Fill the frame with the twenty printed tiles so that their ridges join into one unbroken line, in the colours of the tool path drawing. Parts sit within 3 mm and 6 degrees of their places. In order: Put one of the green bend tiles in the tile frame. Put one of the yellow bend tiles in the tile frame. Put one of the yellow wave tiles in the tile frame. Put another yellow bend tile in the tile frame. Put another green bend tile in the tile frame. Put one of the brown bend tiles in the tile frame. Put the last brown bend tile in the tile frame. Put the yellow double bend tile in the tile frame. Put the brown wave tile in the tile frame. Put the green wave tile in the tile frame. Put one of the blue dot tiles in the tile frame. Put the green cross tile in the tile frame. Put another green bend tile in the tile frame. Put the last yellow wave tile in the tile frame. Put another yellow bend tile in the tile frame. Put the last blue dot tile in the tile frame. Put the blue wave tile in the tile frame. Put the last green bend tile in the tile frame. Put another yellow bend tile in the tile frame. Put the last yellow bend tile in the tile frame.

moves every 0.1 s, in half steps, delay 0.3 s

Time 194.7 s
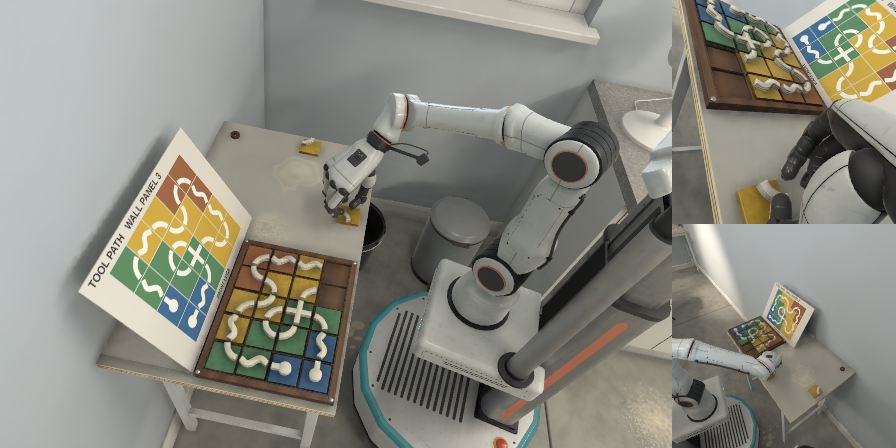C550 R534726444495600496420493440007t524546655i525587656m509562605r486557594l470556584e628628402

R502508499t500505500i500495500
R502504499
Rt500504500i500495500
R500500500t500498500i500495500
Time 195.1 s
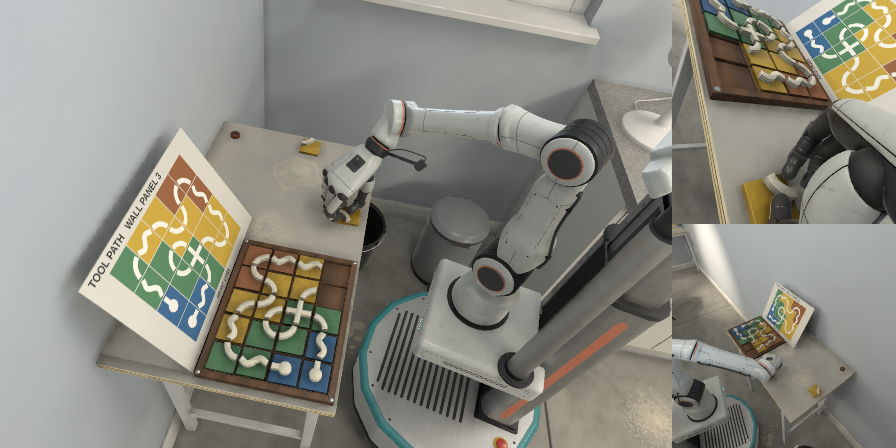C550 R533731444495600496420493440006t524547655i525586656m509562605r486557594l470556584e627628403

Rt500499499i500499499
Rt501502498i501497498m500500498r500501498l500500498
R501500502t501507497i501496497m500499495r500500496l500500496
Rt501507497i501494497r500500496l501500496
Rt501507497i501494497m500500495r500500496l501501496
R500488500t501506498m500500495r500500496l501501496
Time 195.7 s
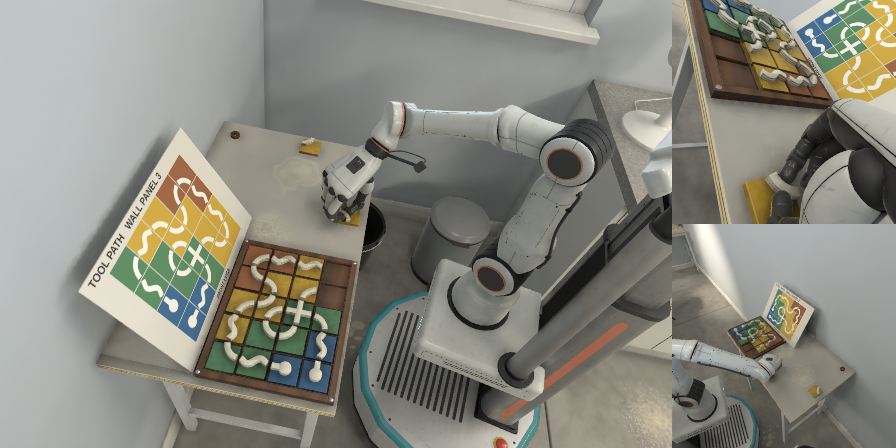C550 R533732444494600496420493440001t524550654i526581656m509562605r486557594l470556584e627628403

R502478499r500500496
R502464499m500500496r500501496l500501497
R501456494t501507498i501494498m500500496r499501496l500501497
R497454477
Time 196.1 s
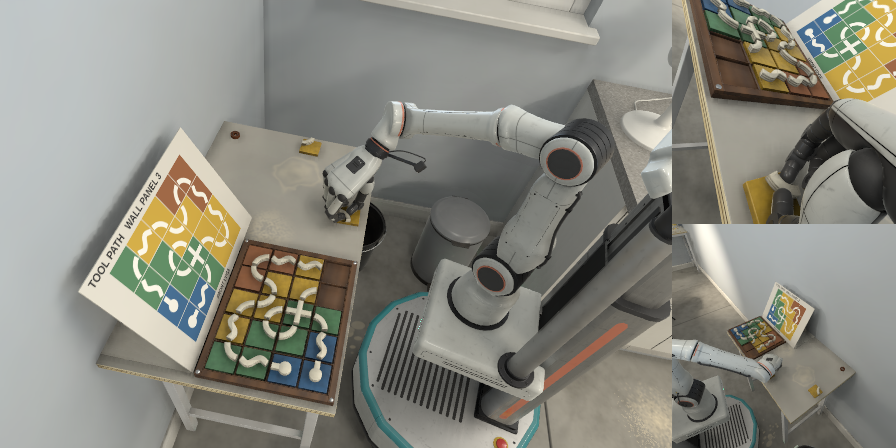C550 R533731444494600496420493440000t525551654i526580656m509562598r486557588l470557579e627628403

R494460456i501493497m500500496r499501496l500501497
R489472433499502498500
R486486410m500501497r500502497l500501498
R485498398500502500500
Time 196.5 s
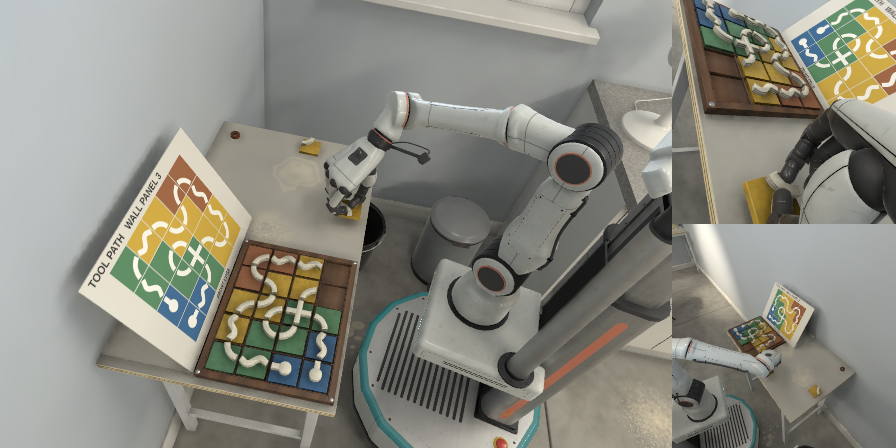C550 R533722442494600496420493440000t525552654i526581656m509561593r486558583l470558575e630628400

R484502394498502501500m500502498r500502499
R484506391497502502500
R485510395497502502500
R487512411
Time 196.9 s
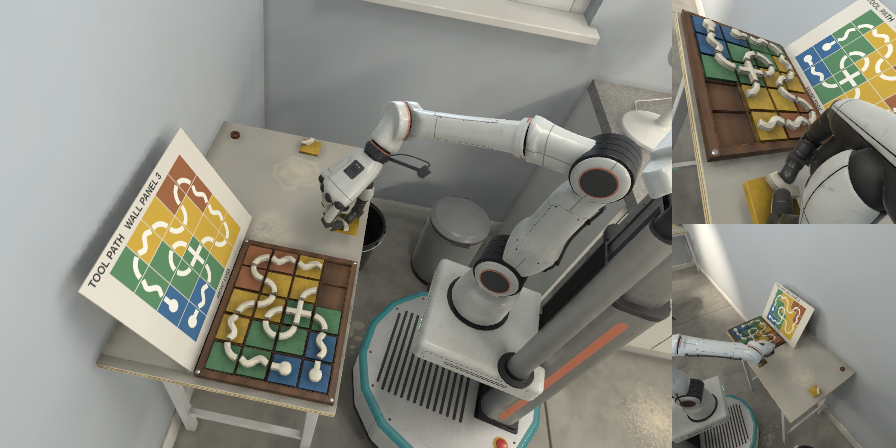C550 R530719424496600497419495441000t525552655i526580656m509562590r486559580l469559573e639629395

R491510436498502504500
R495510461
R498506481
hold
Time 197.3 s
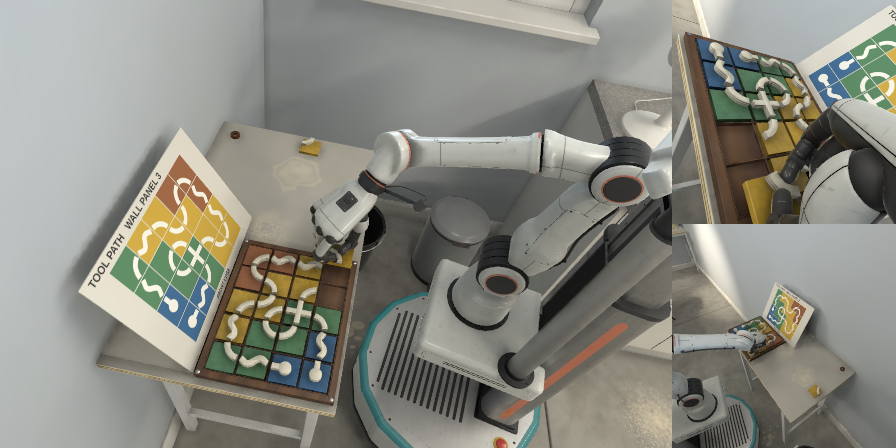C550 R526721402496600497418495442000t525552655i526580656m509564589r486560580l469559573e646630396

hold
R501500502
hold
hold
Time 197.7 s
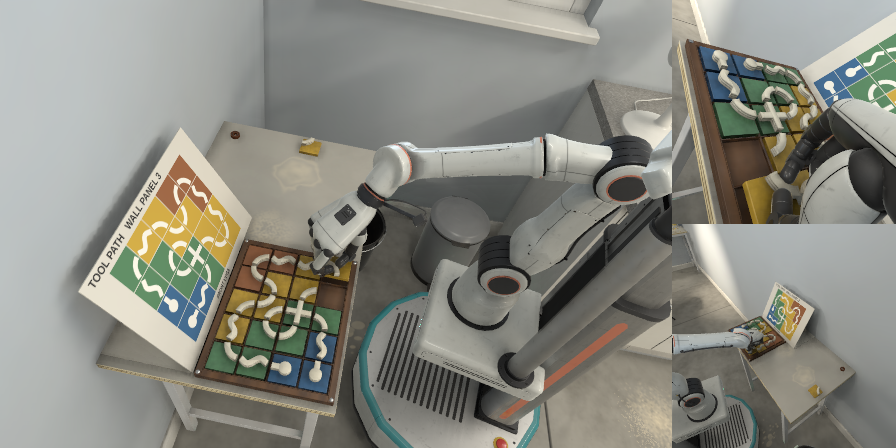C550 R525723396495600497418494443000t525552655i526580656m509564589r486560580l469559573e648630397

hold
R498504501500502497500
R498510501501502494500
R501516502
R501518502
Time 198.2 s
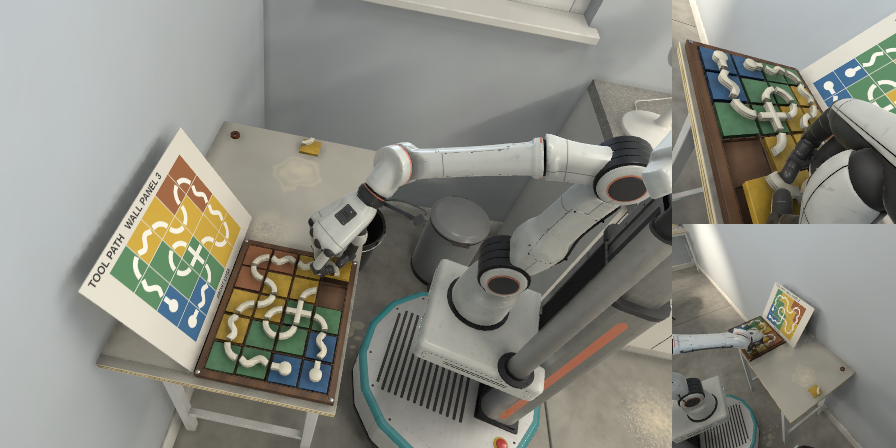C550 R525723396494600496418493443000t525552655i526580656m509564589r486560580l469559573e648630396

R501516502500500500500
R500512500
R500510500
R500508500t500505498i501495498r500501499
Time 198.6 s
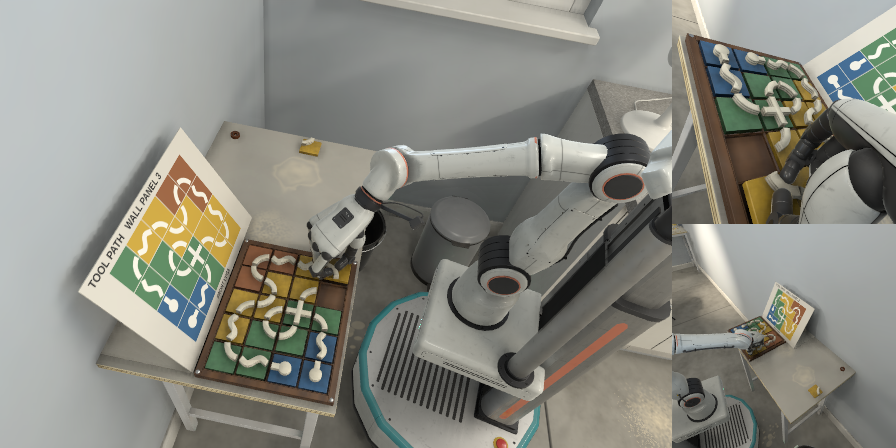C550 R525726396497600496417495444000t525552655i526580656m509564589r486560580l469559573e646630397

R499506498t500502499i500498499
R496504495t500499500i500501500r500499500
Rt501498500r500499500
Rt501498500i500502500
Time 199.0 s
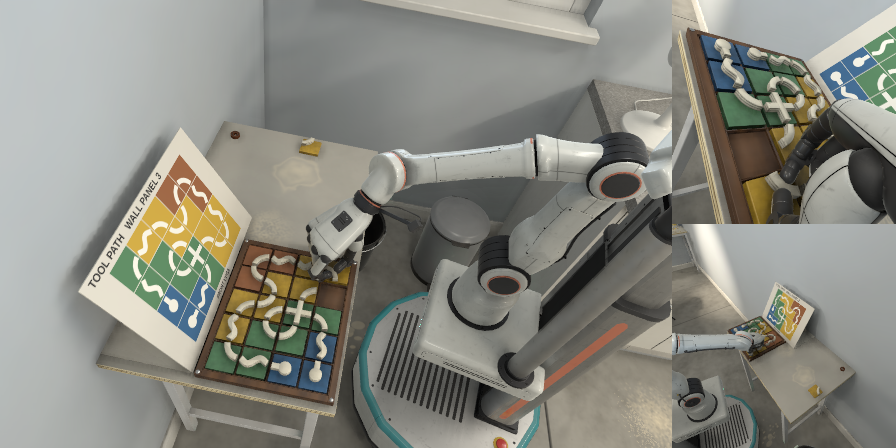C550 R525729396497600496417495444000t524552654i526581657m509564589r486560580l469559573e644629398

Rt501498500i500503500
R500500500t500497500i499504500
Rt500497500
Rt500497500
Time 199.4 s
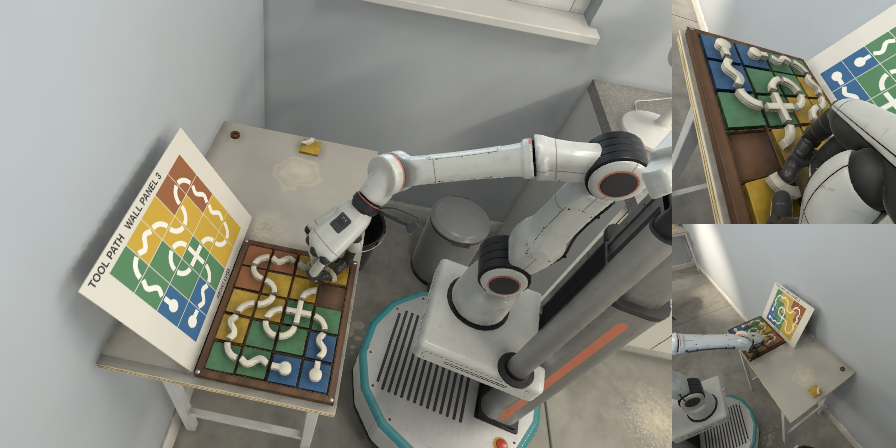C550 R524729395497600496417495444002t524549654i526582656m509564589r486560580l469559572e644629398

R500492503t500497501i500501500
R500482503i500501500
R499470511500504500500t500501500i500501500m500499505r500499502l500499502
R497462525500510500500m500498510r500498509l501497508
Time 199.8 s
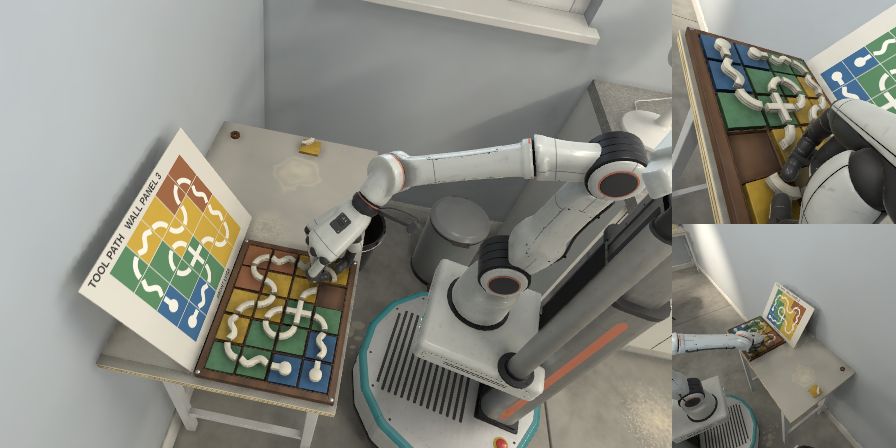C550 R524729395497600496417495444007t525546654i525585656m509564589r486560580l469559572e644629398

R493462553500520500500m500498512l500499506
R487466581500530500500m500499510r500499505l500499503
R482478605500538500500m500500503r500500503l501498504
R482490620500546500500m500500503r500500503l501498504
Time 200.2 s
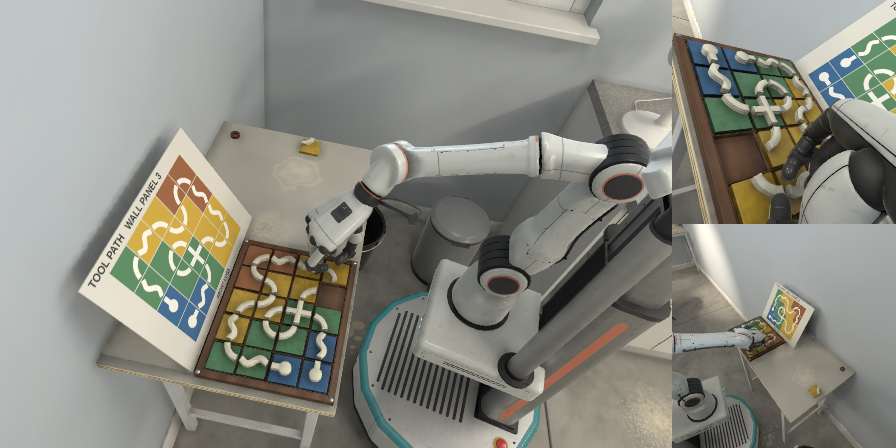C550 R524722399497600496415495448007t525546654i525586656m509562596r486558585l469557577e646630397

R482498630503550500500m499501503
R483502632504550499500r500500503l500500502
R483502629504548499500r500500503l500500502
R484502626504548502500m500500501
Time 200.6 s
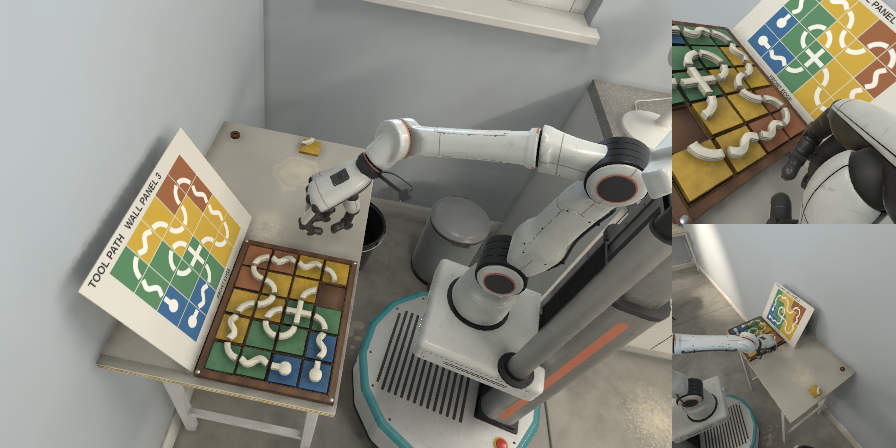C550 R520718423495600496403494477006t525547654i525587656m509561603r486557591l470555582e644629395

R483500629504550502500
R483500629506550501500
R481500626506548501500
R481498626506548501500
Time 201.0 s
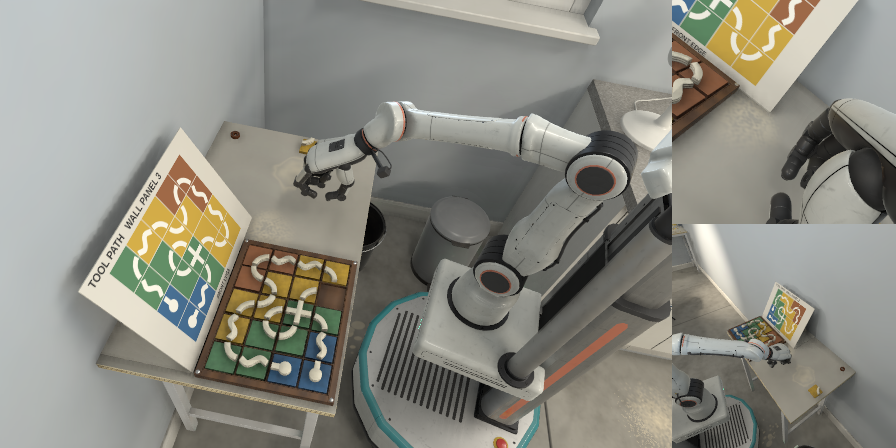C550 R517719451495600498401495514006t525547654i525587656m509562605r486557594l469555584e636628397

R481500626506550501500
R479504627507550499500
R480512624507548499500
R482518617506546501500
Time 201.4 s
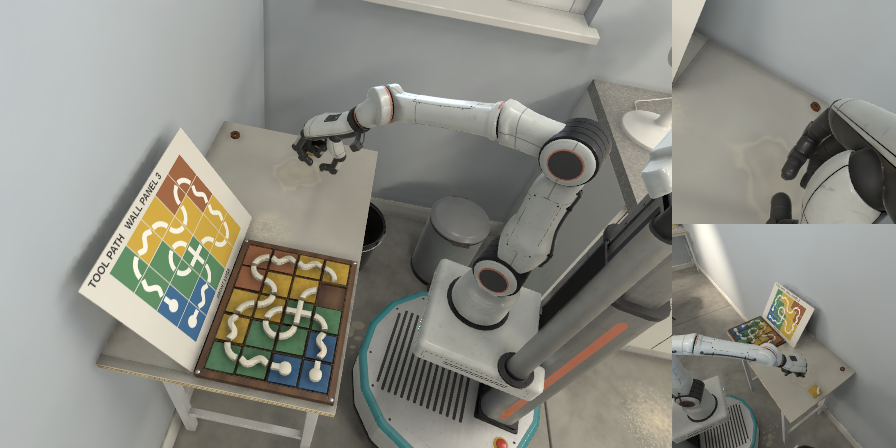C550 R513719479495600500413495548006t525547654i525587656m509562605r486557594l469555584e626628404

R486520597506540501500
R489518574506530501500
R493512546506518501500
R497510522506510501500
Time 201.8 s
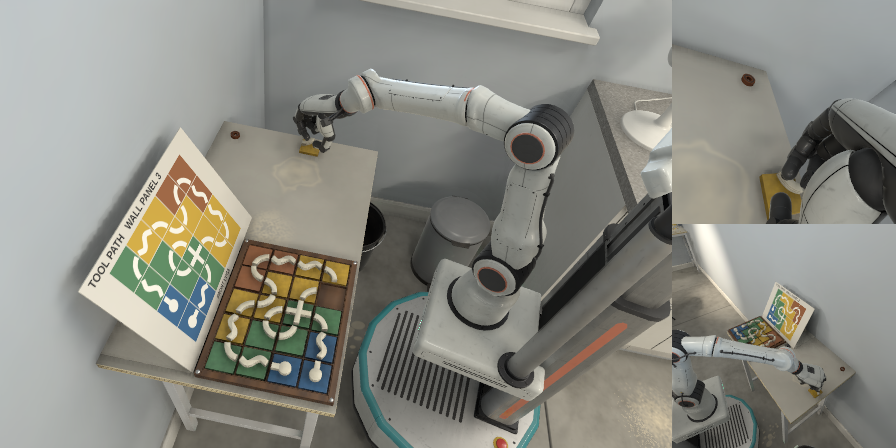C550 R509722505496600502435496576006t525547654i525587656m509562605r486557594l469555584e614630415

R501504507504504499500
hold
hold
hold
